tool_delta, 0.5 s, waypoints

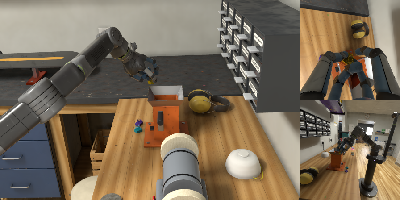R -18 496 1196, 56 76 32, 57 -8 -82, 19, tips 0 -18 148, 30 0 146, 0 17 147, 20 0 104. Camera 710, -2 44 90, 100 5 0

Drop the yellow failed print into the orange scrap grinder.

R483598507477493534486t500511495i500500500m500485492r500500500
